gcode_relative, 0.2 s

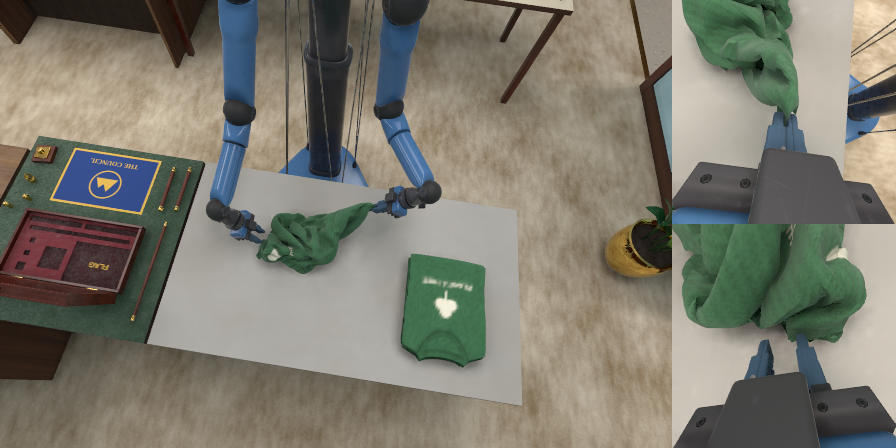R 520 -159 36, 0 47 -88, 100 -1 0, 30. L 392 250 141, -1 -64 -77, -100 1 0, 4. Base. Camera 997 134 1396, -39 -1 -92, -13 99 4

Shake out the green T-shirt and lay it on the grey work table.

T1 G91 G1 X-0.3 Y3.4 Z-8.1
T2 G91 G1 X0.0 Y0.0 Z0.0 A0.0 B0.0 C0.0 S0.0
